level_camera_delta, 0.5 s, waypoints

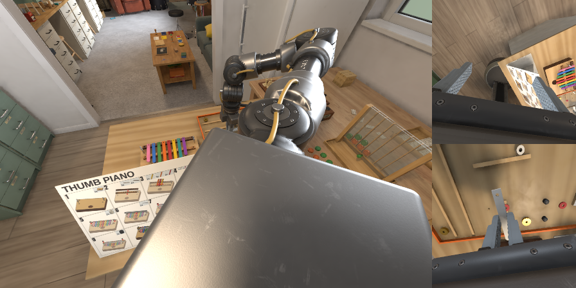R 63 569 530, 0 100 0, 35 0 -94, 13. L -569 217 59, 0 100 0, 41 0 91, 110. Head -66 52. Camera 1467, 0 79 62, 100 0 0

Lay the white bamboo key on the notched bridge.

R441490488500435500487 L500500500 E501500
